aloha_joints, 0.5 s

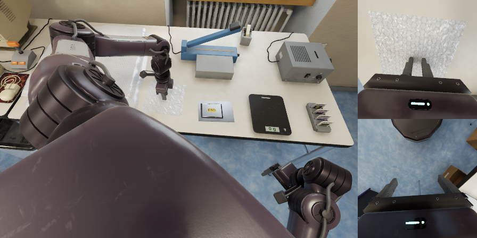R joints -2 4 -24 113 7 -110 28, 395 -98 852, 0 0 -100, 17 98 -1, 110. L joints 29 73 -56 76 -61 -9 37, 386 511 753, 0 0 -100, 76 66 0, 22. Torso joints 761. Camera 97 54 1455, 32 38 -87, 77 -64 0
[0.514, 1.266, -0.985, 1.332, -1.071, -0.155, 0.650, 0.20, -0.043, 0.065, -0.420, 1.973, 0.121, -1.912, 0.483, 1.00, 0.761]

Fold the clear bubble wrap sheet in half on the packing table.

[0.511, 1.250, -0.990, 1.311, -1.060, -0.158, 0.640, 0.11, -0.040, 0.065, -0.421, 1.970, 0.121, -1.912, 0.485, 1.00, 0.761]
